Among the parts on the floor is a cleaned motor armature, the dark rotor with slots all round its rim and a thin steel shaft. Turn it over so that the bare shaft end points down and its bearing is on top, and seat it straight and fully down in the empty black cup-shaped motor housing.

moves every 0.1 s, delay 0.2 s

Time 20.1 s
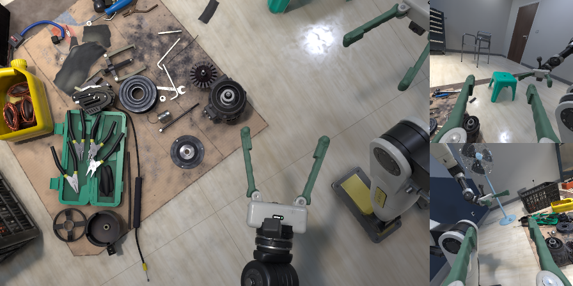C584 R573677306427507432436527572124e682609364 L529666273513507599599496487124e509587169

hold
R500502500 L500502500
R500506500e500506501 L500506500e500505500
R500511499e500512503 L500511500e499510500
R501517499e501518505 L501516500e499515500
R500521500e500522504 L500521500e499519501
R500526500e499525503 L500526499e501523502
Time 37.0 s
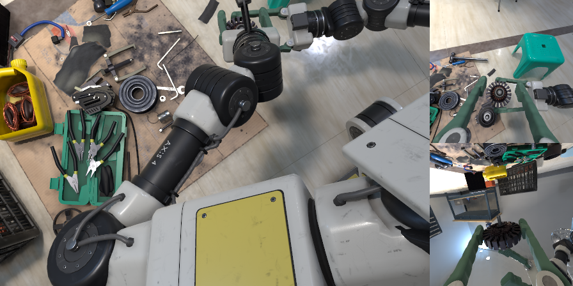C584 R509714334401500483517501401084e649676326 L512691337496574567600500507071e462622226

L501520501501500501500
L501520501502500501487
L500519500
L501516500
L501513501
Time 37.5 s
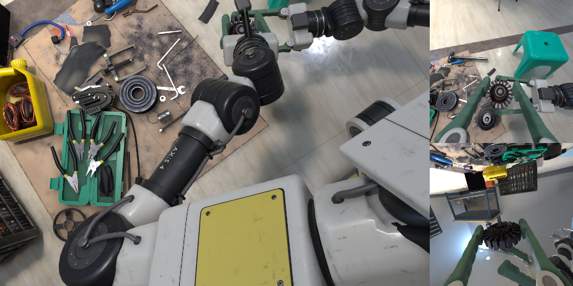C584 R509714334401500483517501401084e649676326 L512699338495573568600501507053e464626224

L500509500
L500504500
L500501500
hold
L500500499500500500460
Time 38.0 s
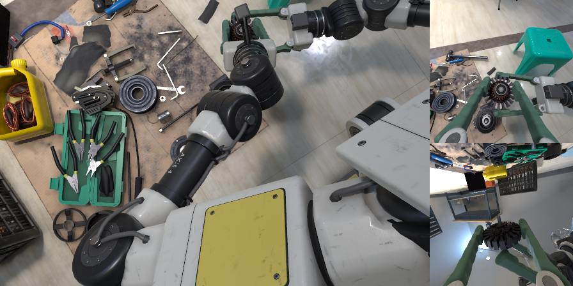C584 R509714334401500483517501401084e649676326 L512705338495572569600501507053e467630224

L500500499500500500460
L500500500500500500460
hold
L500499500500500500460
L500499500500500500467
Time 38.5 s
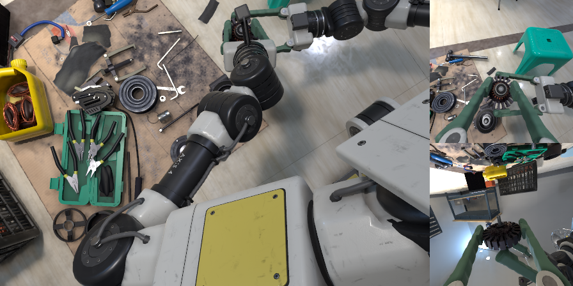C584 R509714334401500483517501401084e649676326 L512705338495572569600501507037e467630224

hold
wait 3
R500499500500500500540
hold
hold
hold
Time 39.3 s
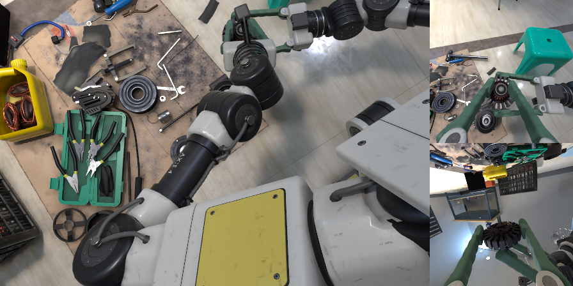C584 R509714334401500483517501401084e649676326 L512705338495572569600501507033e467630224

hold
hold
hold
hold
R507500501 L495499498
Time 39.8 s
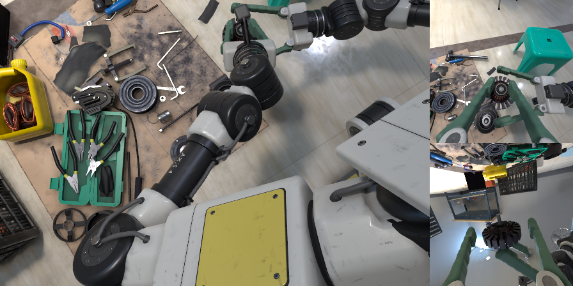C584 R509713334401500483517501401124e649676325 L512705338495572569600501507033e467630224

R520500503 L485499494
R533498505 L474500488
R542496507 L467501481
R547491508 L463503473
R550487508e545503489 L460504467500498500500
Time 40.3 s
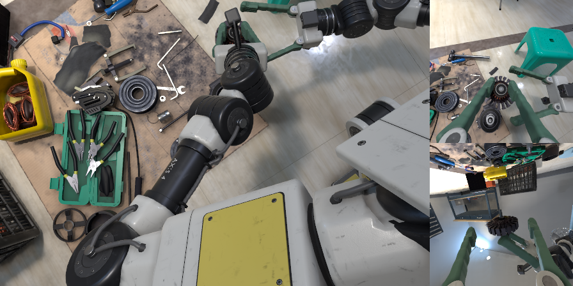C584 R515713335401500483517501401124e656678324 L508705336495572569600501507033e465626220

R547484507 L459504463500494500500
R541484506 L460506460500490500500
R533486506 L461507459500486500500
R525490505 L462508458499485500500
R516494503 L463509457499485500500
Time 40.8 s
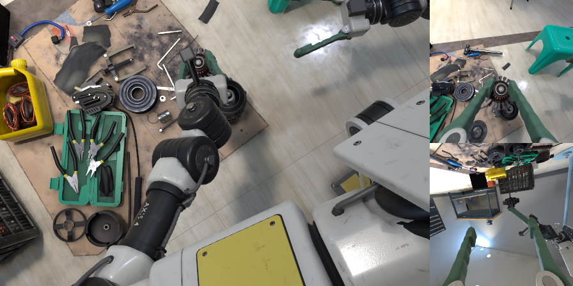C584 R541707340401501483517501401124e680679319 L485708318490572568599500514033e464610205

L464509457500485500500
L465510456500485501500
L466511456499486500500
R500500500 L466511456499486500500
L466511455500486500500
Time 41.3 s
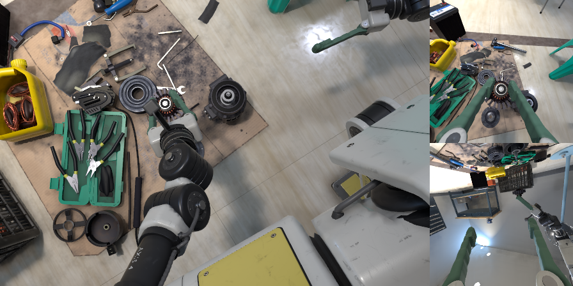C584 R549704341401500483517501401124e686678318 L466713295472572563591500541033e465601197

L468513454500486500500
L469515454499486500500
L469515455499486500500
L469516455500486500500
L470518455500486500500
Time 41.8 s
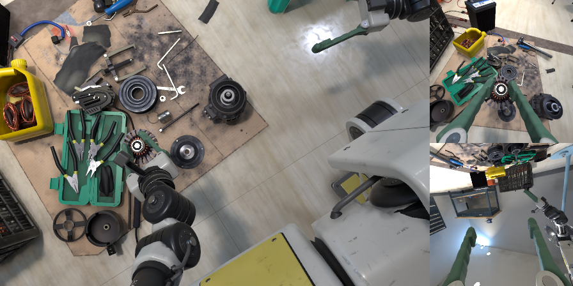C584 R549704341401500483517501401124e686678318 L450720273459573555580499560033e466598194

L471519455499485500500e501508501
L472520456499485500500e500511504
L472522457499484500500e502514502
L473525457499484500500e504518501
L475528457499483500500e505521502
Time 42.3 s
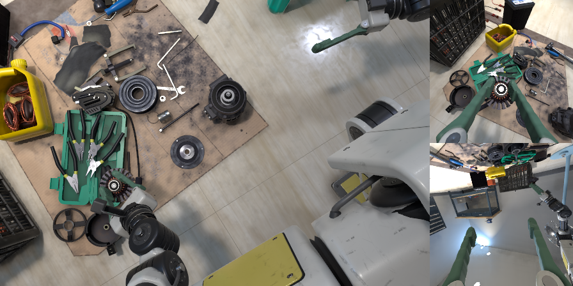C584 R549704341401500483517501401124e686678318 L432731247446573541559499580033e467601194

L476531460499484500500e505524505
L478534462499485500500
L480537467499488500500
L485539473499493500500
L490536481499497500500
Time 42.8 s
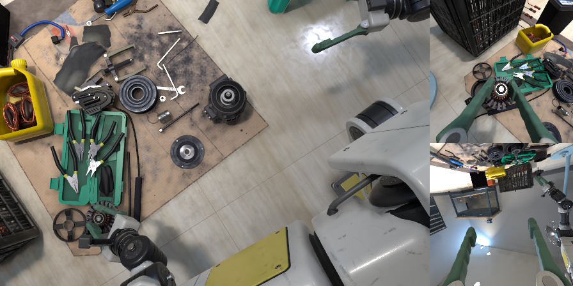C584 R549704341401500483517501401124e686678318 L419745227437574526537499593033e470614196

L495531488
L497524494499499500500
L499518496
L500511498
L501504499
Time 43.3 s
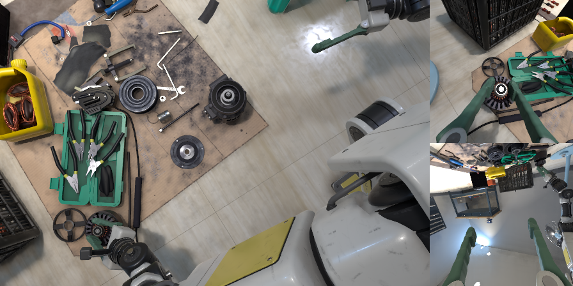C584 R549704341401500483517501401124e686678318 L413765216435574520528499596033e478633200

hold
hold
L500499500
hold
R500501500
hold
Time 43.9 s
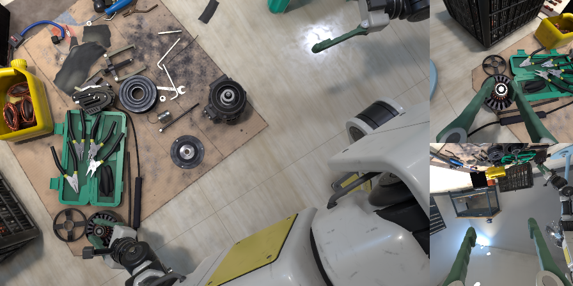C584 R549704341401500483517501401124e686678318 L413769216435574519528500596033e480637202

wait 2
L499498499
L496498499
L494499499
L495499500
L498499500
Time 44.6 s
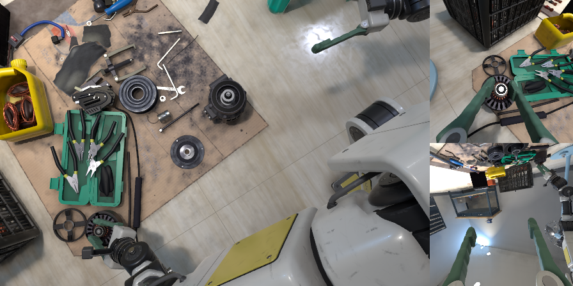C584 R549704341401500483517501401124e686678318 L412769215435574519528500596033e480637202

L500500500
L501502500
L500503500
L500503500
L501502500
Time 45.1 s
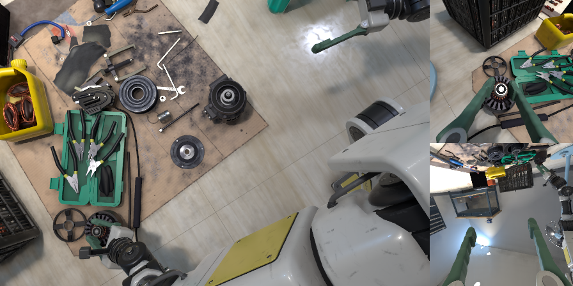C584 R549704341401500483517501401124e686678318 L411769215435574519528500596033e481638202

L500501500
hold
hold
L501500500
hold
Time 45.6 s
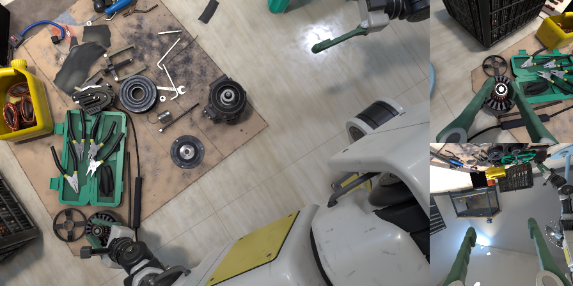C584 R549704341401500483517501401124e686678318 L411771215435574519528500596033e482640203

L501500500
L501501500
L501502500
L501504500
L501506500
L501509500500500499500
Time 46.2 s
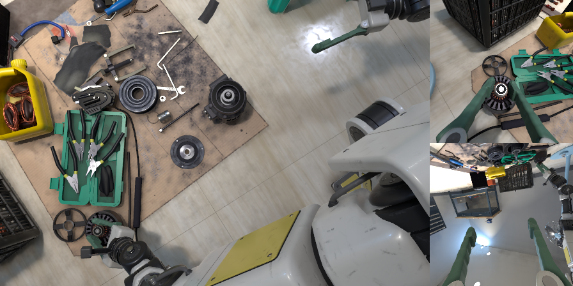C584 R549704341401500483517501401124e686678318 L411771215435574519528500596033e482641203

L502511500
L501501500
hold
L499501500500500500500
hold
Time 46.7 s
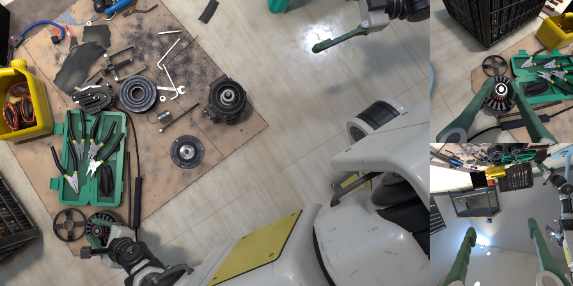C584 R549704341401500483517501401124e686678318 L411771215435574519528500596033e482641203

hold
hold
L501499500
L501501500
L501503499
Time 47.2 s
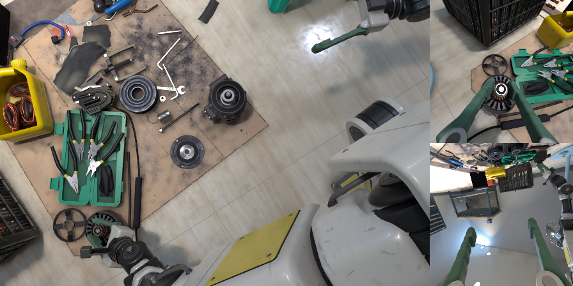C584 R549704341401500483517501401124e686678318 L411772216436574519528499596033e482641204

L501504499
L500503500
L501504500
L500503500
L500503500
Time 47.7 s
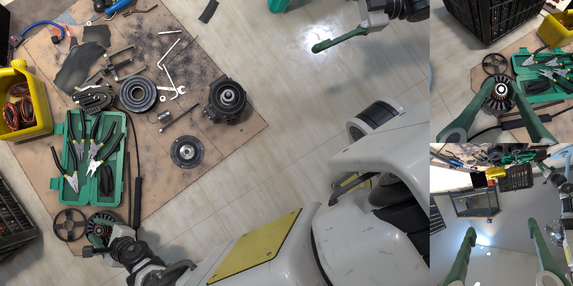C584 R549704341401500483517501401124e686678318 L411774216435574519528499596033e484644205

L500503500
L501504500
L500503499
hold
hold
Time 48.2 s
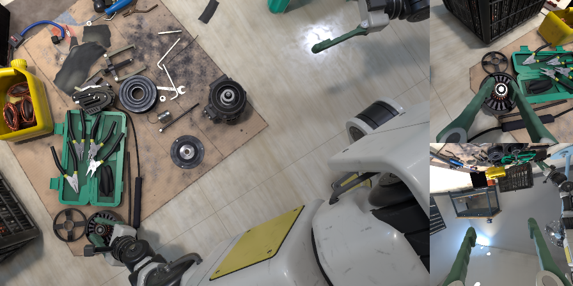C584 R549704341401500483517501401124e686678318 L411776216435574519528499596033e487647207

hold
L501499500500500500515
L501499500500500500514
hold
hold
L500501500
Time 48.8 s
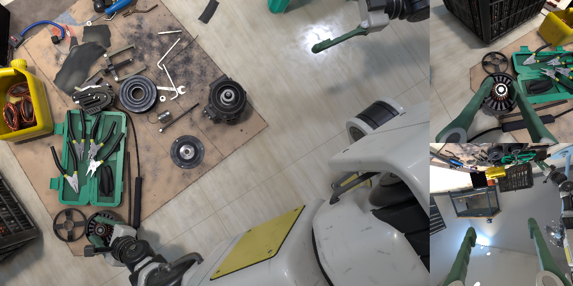C584 R549704341401500483517501401124e686678318 L411776215435574519528500596046e487648207

hold
L501496500
L502487500
L505477498500500500507
L509469497
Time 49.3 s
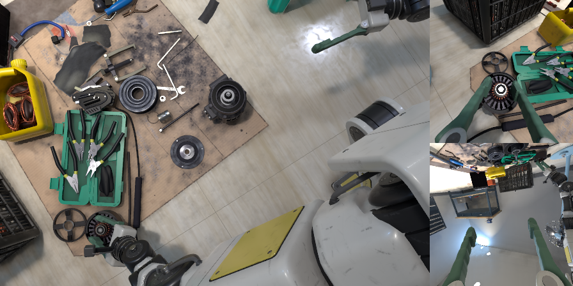C584 R549704341401500483517501401124e686678318 L411775215435574519528500596047e486647206

L513464496500500499514
L518461495
L522462494501501500506
L523466494501501500500
L520473494500501500504
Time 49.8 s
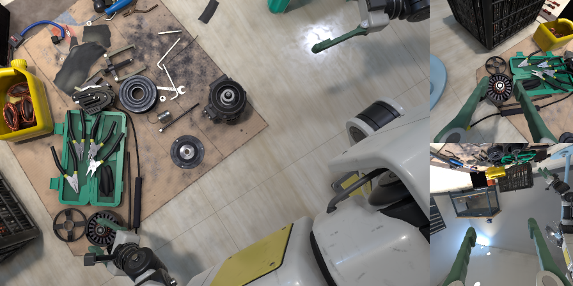C584 R549704341401500483517501401124e686678318 L418757213435574518527500596063e476626196

L517479495
L512487496501500500500
L505494498
hold
hold
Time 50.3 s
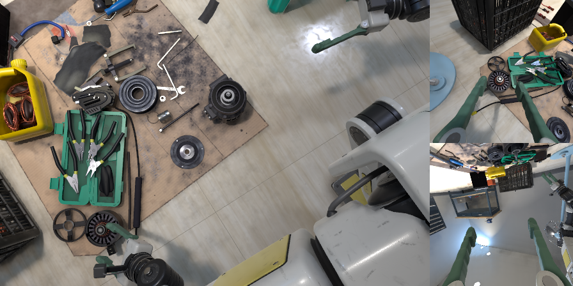C584 R549704341401500483517501401124e686678318 L427746211435574519528500596071e472612191

hold
hold
hold
hold
hold
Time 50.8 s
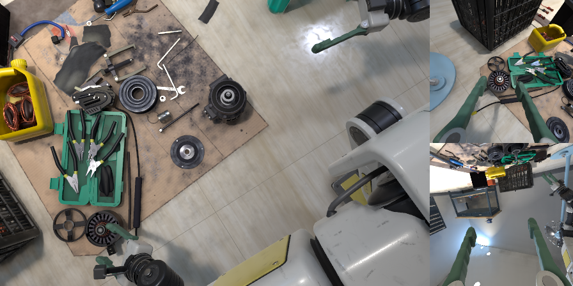C584 R549704341401500483517501401124e686678318 L427745211435574519528499596071e472612191

hold
hold
hold
hold
hold
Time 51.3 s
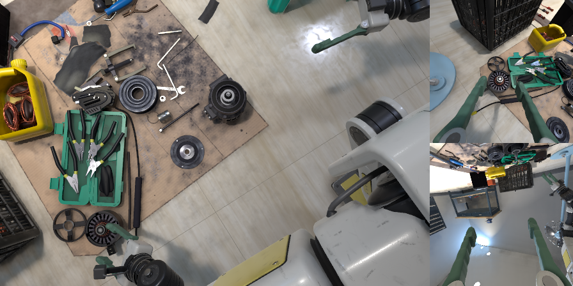C584 R549704341401500483517501401124e686678318 L427745211435574519528499596071e472612191

done
